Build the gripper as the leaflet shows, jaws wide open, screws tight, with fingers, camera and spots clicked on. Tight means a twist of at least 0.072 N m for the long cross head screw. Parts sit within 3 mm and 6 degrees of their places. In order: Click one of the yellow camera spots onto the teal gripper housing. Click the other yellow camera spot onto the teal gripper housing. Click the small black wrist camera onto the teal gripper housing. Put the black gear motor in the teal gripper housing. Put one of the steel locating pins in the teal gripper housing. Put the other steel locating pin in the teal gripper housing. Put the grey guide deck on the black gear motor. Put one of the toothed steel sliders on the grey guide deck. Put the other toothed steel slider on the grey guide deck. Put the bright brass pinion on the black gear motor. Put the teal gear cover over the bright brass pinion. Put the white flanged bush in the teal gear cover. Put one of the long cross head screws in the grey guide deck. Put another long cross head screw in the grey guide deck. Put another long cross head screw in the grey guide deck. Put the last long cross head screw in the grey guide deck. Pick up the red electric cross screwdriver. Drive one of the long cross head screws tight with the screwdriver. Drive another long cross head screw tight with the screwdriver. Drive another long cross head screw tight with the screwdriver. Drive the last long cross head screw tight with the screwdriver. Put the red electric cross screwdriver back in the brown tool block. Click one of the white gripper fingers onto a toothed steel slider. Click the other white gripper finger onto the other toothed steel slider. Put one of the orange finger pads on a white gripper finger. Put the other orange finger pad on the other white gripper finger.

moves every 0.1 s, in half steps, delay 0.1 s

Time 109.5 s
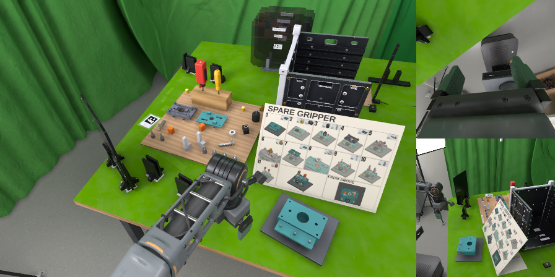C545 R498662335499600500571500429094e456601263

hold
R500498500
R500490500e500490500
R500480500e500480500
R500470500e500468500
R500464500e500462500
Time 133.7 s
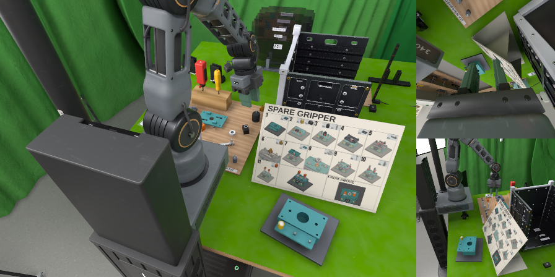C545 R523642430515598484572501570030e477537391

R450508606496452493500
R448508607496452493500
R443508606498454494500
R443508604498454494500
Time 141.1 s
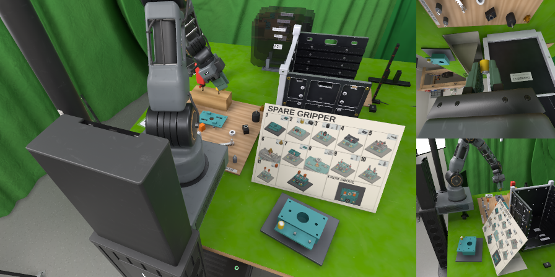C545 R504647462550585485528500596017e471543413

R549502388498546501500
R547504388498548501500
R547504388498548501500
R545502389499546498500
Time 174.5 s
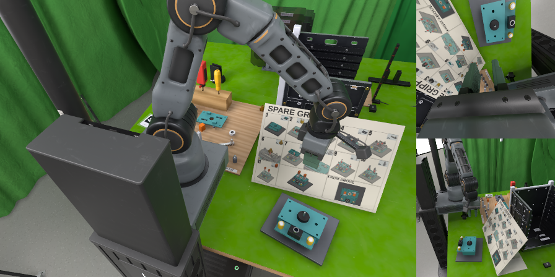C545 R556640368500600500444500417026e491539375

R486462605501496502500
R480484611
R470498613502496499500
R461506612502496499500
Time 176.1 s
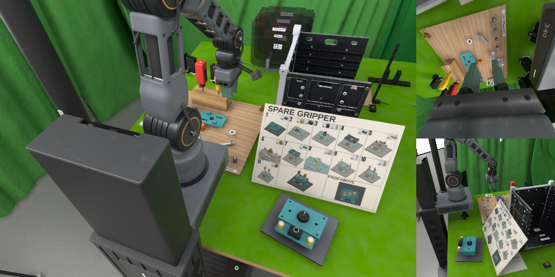C545 R506638439500600499454499411026e471535383

R388508538501494502500
R387510536501494502500
R387510534501496502500
R386508532501496502500
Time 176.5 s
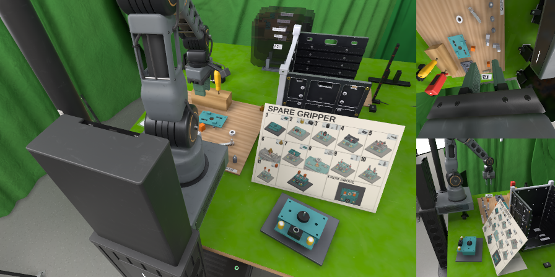C545 R480640448501600499458500409026e469535384

R386508530501496502500
R384510531501496502500
R385508533501496502500
R386510532501494502500
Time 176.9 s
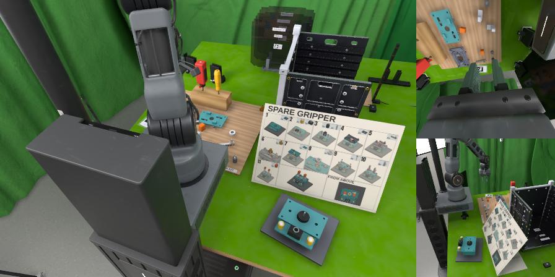C545 R456641454501600499461500408026e466536390

R387516534
R393534533501496502500
R405558531501496502500
R424580526501496502500
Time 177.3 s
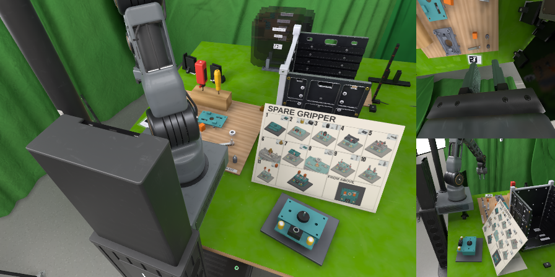C545 R436645460501600499463500407026e459539401

R442598522
R459608517
R472616512
R480618509501498502500
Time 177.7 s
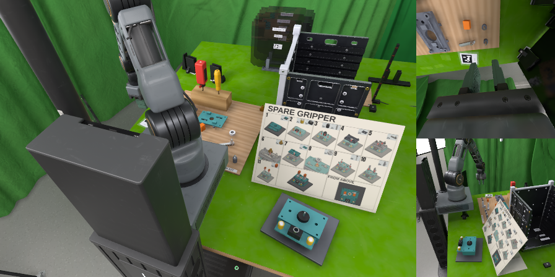C545 R423667465501600499465499406026e448548417

R487618506
R493610504
R496594501
R498566501
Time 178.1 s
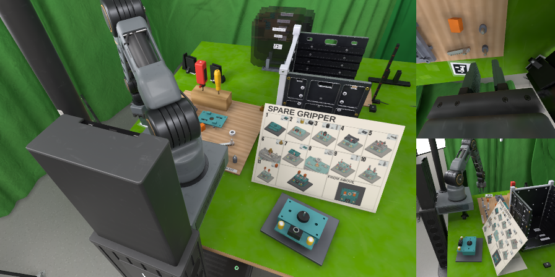C545 R420690466501600499466499406026e439563431

R500532500
R500508500
hold
hold
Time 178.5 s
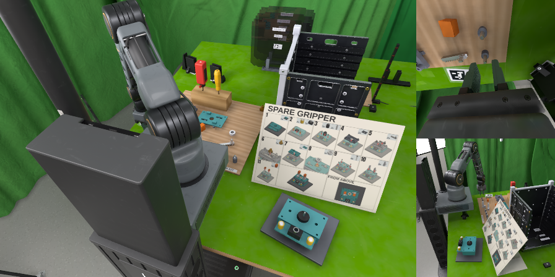C545 R420696466500600499466499406026e437569435

R502512501
R504526501
R502534499
R500532500
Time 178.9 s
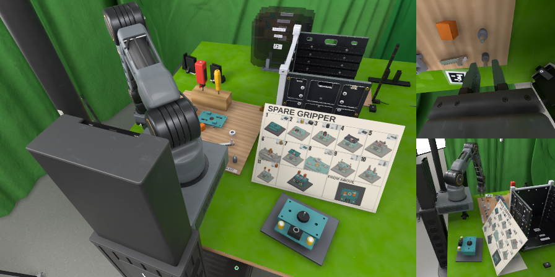C545 R421700466500600499466499406026e437571436

R500520500
hold
hold
R500500500500500500474
R500500500
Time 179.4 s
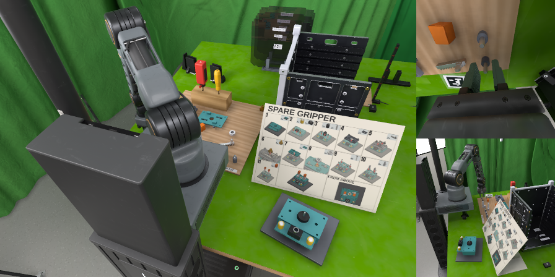C545 R420703466500600499466499406026e436575438

hold
hold
hold
hold
hold
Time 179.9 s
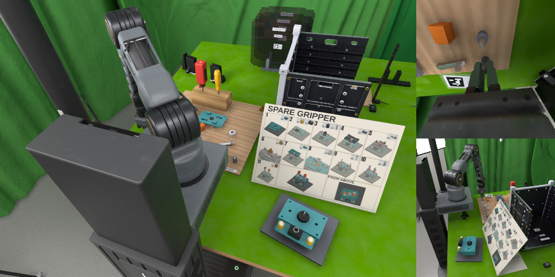C545 R420703466500600499466499406008e436575438

hold
hold
hold
R500476500
R502448499
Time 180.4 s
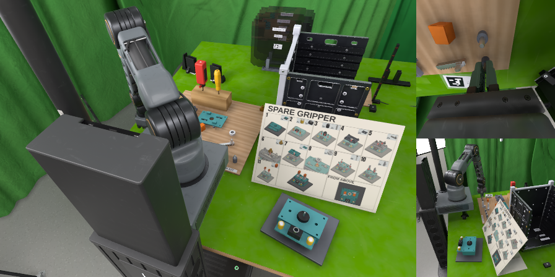C545 R421703466500600499466499406007e436575438

R504418499
R505398497
R511386495500498500500
R521386492499496498500
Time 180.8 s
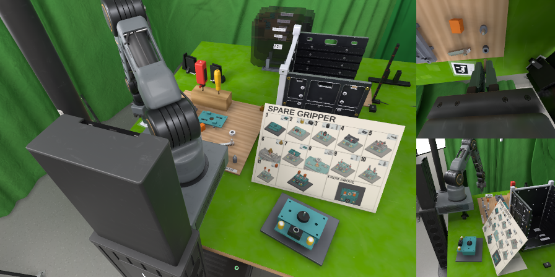C545 R421684466500600500466500406007e440563431

R532390489499494498500
R545396484500492500500
R566410476500488500500
R585428471499486498500
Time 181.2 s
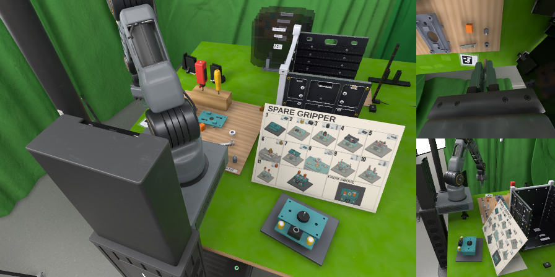C545 R429662463500600500471500404007e450547416

R600454471498482499500
R608472471498480499500
R612482470499482498500
R614484470499482498500
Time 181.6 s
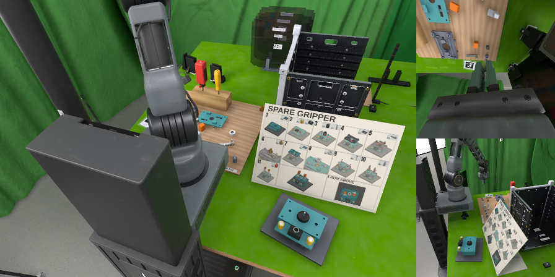C545 R450653457500600500483500401007e461540403

R617486471499480498500
R617486473499480498500
R617484471499480498500
R614484470499480498500
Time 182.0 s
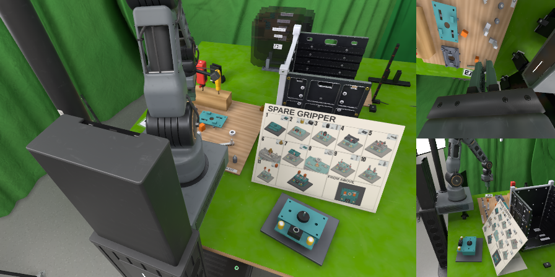C545 R474649451499600500497500400007e468537395

R615484467499480498500
R614486464499480498500
R612484460499480498500
R611484456499480498500
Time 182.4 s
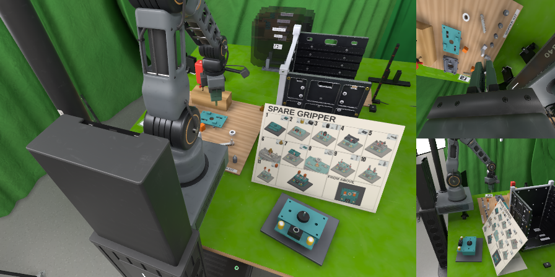C545 R497646444499600501511501401007e472536390

R609484450499480496500
R605484443499480496500
R599482437498478499500
R595482429498478499500
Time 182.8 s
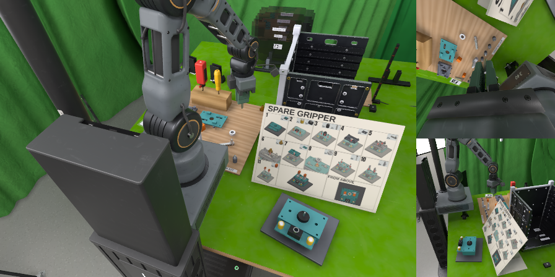C545 R519642433500600501525501403007e475536387

R589484421498480499500
R580484413498480499500
R570484405498480499500
R560484397498480499500
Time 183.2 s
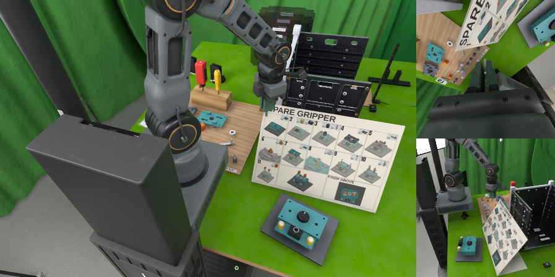C545 R536639416499600501539501408007e478536384

R550484392500480500500
R541486388498480501500
R530494387498482499500
R521506385498484499500
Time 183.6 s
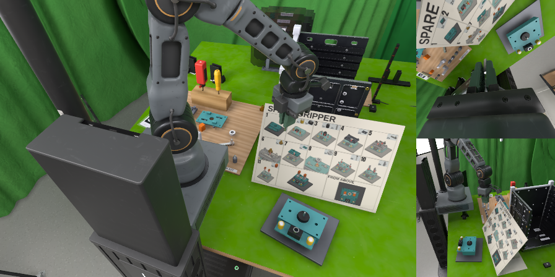C545 R546636394499600501552501415007e479536381

R514530389498486501500
R508554398498488501500
R505578416498490501500
R501594432498492501500
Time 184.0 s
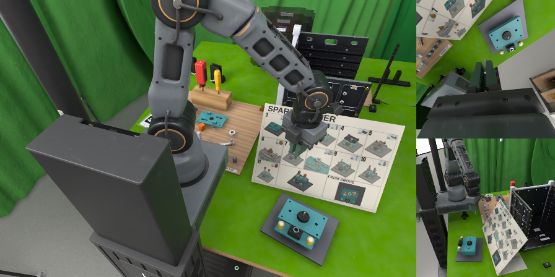C545 R549643372499600501560501420007e484537377

R499606449498494499500
R500612461498494499500
R499616473
R499618482
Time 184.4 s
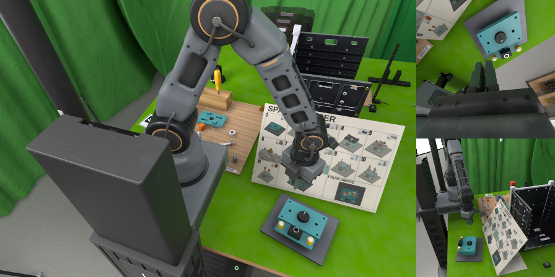C545 R548665362499600500563501423007e501543372

R499610490
R501594496
R499560498
R499528498
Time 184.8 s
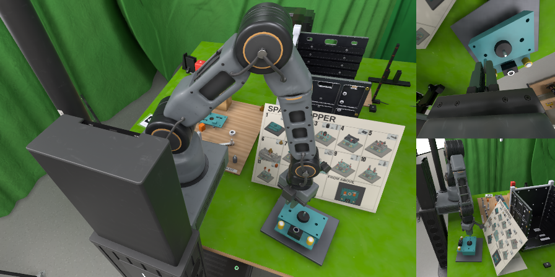C545 R548686361499600500563501423007e519555367

R500508500
hold
hold
hold
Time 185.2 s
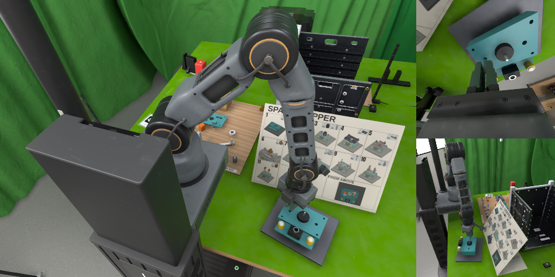C545 R548688360500600500563500423007e522558366

R498502501
R498506501500498500500
R500514500
R500522500
R500526500
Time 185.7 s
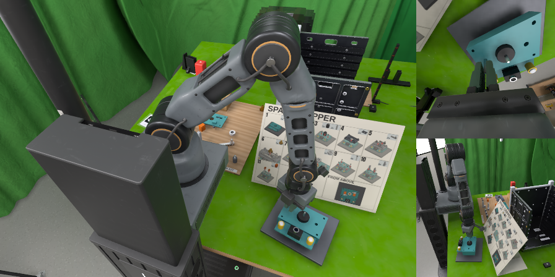C545 R548690360499600500564500423007e523559366

R500528500
R500526500
R500522500
hold
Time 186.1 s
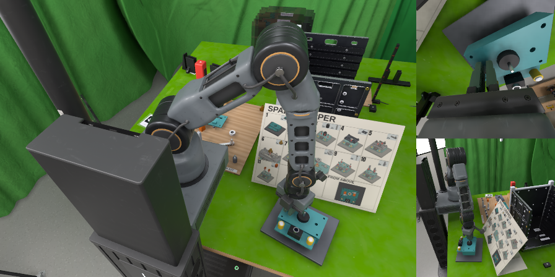C545 R548696360499600500564500423007e527564365

hold
R500502500
hold
R500502500500500500511
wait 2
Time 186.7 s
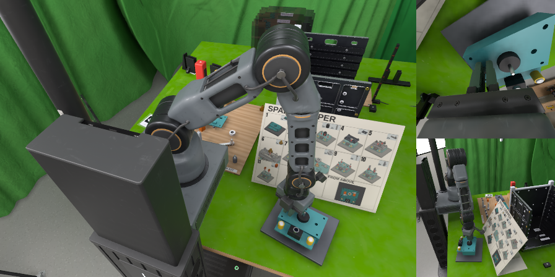C545 R548697360500600500564500423007e527565365

hold
hold
hold
R500498500
R500490500
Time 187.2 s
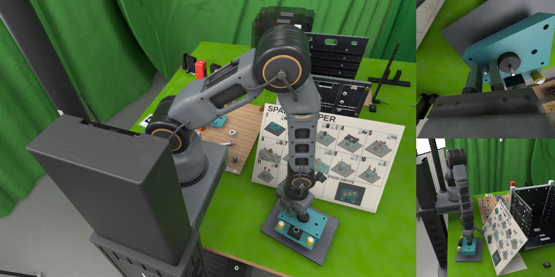C545 R548697360500600500564500423018e528565365

R500474500
R500444500
R499414502500500500508
R500396506
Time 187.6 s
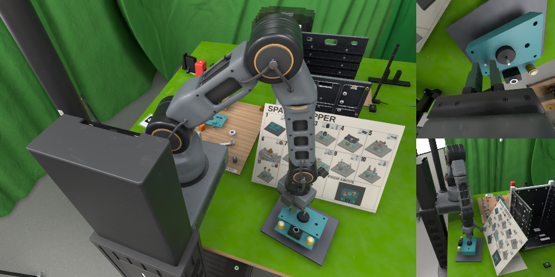C545 R548688360500600500564500423018e524560366

R501390510
R502388516
R502388522
R502390531
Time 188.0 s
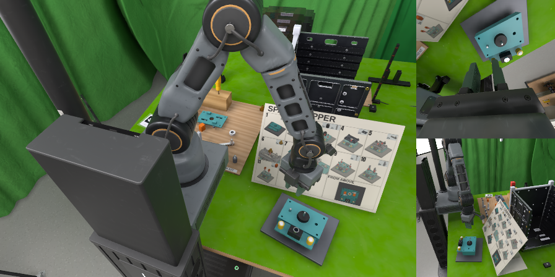C545 R549665363500600500564500423026e506545370

R503394536
R505398548
R503404559
R502418576
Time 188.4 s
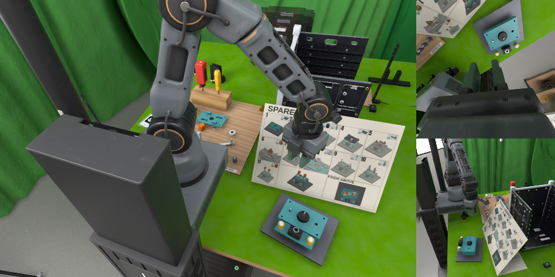C545 R549643372500600500564500423026e488538376

R499436589
R494460603
R488482611
R480502611
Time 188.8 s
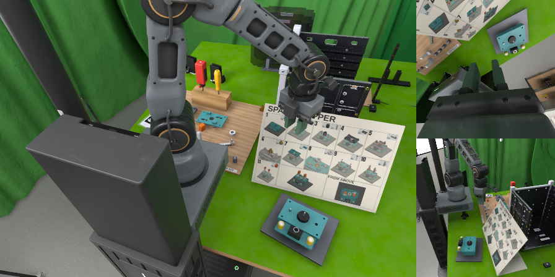C545 R548632391500600499564500423026e478536379

R469512610
R458518606
R449518603
R436520595
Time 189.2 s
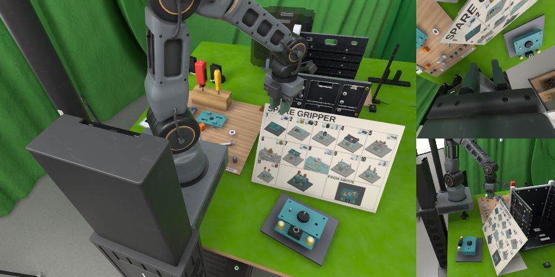C545 R541634413500600499564499423026e478536382

R426520588
R417520578
R411520569
R405518562
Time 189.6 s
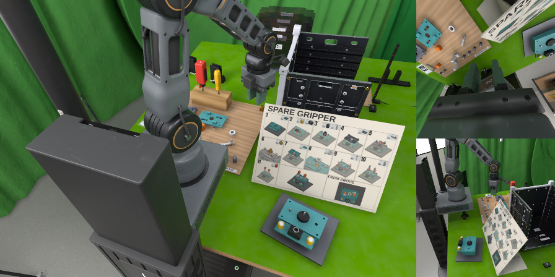C545 R525638430500600499564499423026e476536385

R399518556502500501500
R394520547
R393520541
R392518537
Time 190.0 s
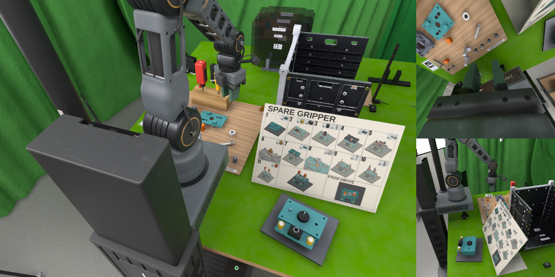C545 R504642440500600499564499423026e472536386

R389518535
R388518532
R387518528
R389518527
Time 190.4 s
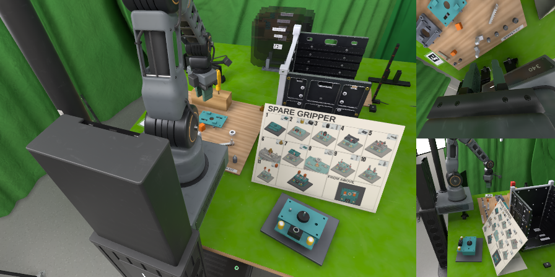C545 R481645447501600499564499423026e470536388

R389518527
R387518528
R387520528
R394534528
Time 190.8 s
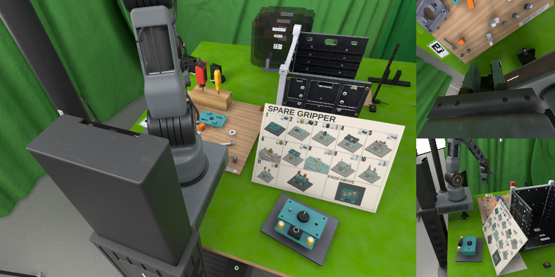C545 R458649452501600499564499423026e466537394

R400550529
R416570526
R431586522
R449600518
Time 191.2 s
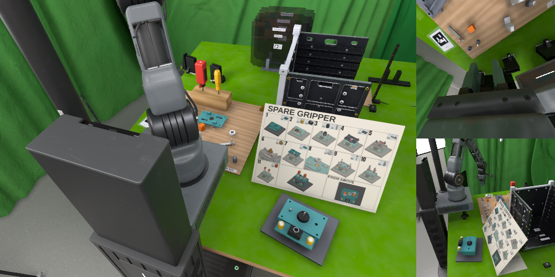C545 R439660458501600499564499423026e457542408

R462608514
R475614509
R485612506
R493598504
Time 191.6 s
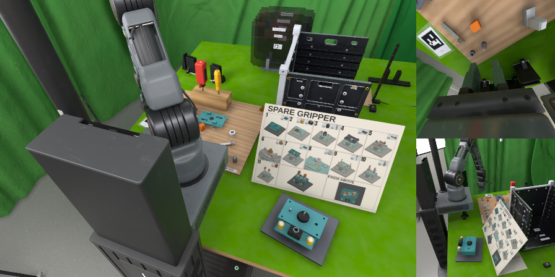C545 R433683460501600499564499423026e448554425

R496578501
R498544499
R498516501
R500502500
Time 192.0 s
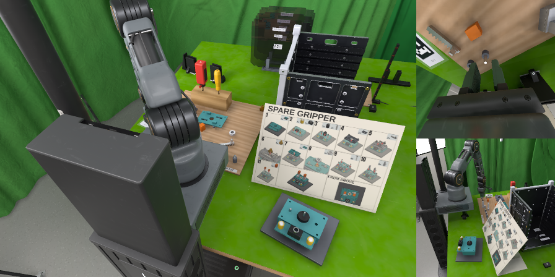C545 R432696461500600499564499423026e443566435

hold
R500502500
R500512500
R500526500
R500532500
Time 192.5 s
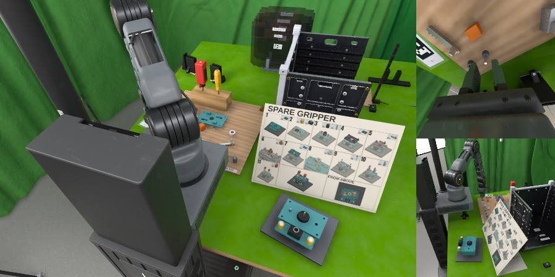C545 R432696461500600500564500423026e443567436

R500532500
R500520500
hold
hold
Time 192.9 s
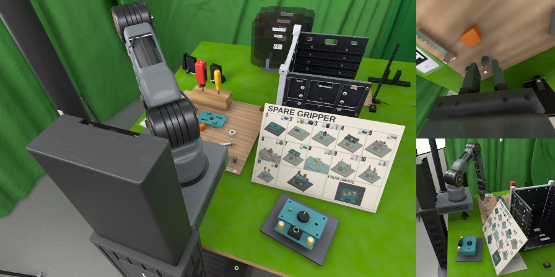C545 R432703461500600499564499423026e441572439

R502498499500500500474
R500500500
R500500500
hold
hold
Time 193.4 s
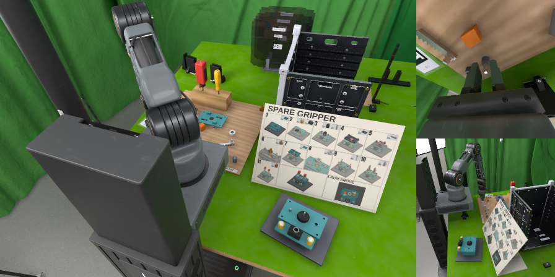C545 R432703461500600500564499423016e441572439

hold
hold
hold
R500476500
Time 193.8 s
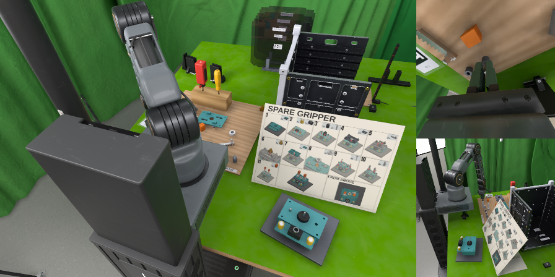C545 R432703461500600499564499423007e441572439

R500450500
R502418499
R506398498
R508388500
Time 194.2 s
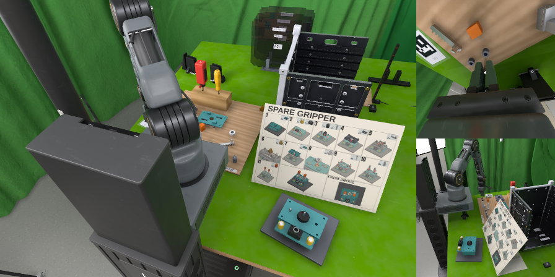C545 R432690461500600500564500423007e444564434

R513388501
R521390501
R529392501
R539394500
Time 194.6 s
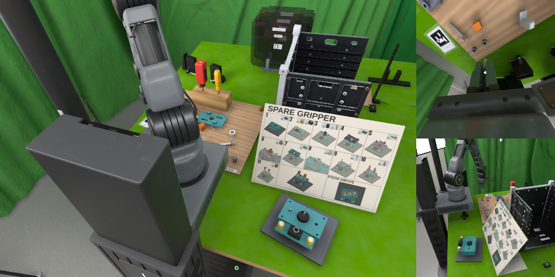C545 R435667461500600500564500423007e451548419

R550398501
R565408502
R579422500
R594442496
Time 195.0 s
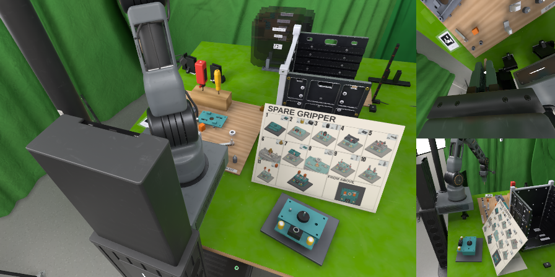C545 R446647461499600500564500423007e461539403

R606462493
R613478491
R614488486
R613490482
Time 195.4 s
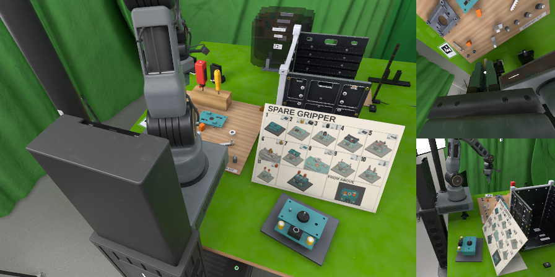C545 R468639459499600500564500423007e467537394

R614492476
R614492470
R611492466
R608490461
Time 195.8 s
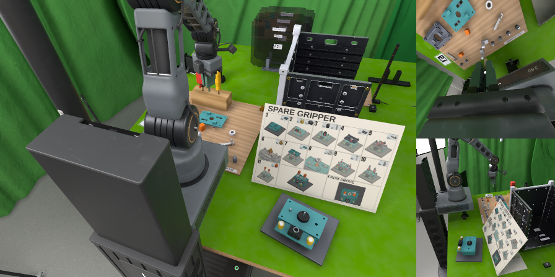C545 R491637454499600500564501423007e471536390

R606490455
R604490448
R603490442
R597490435
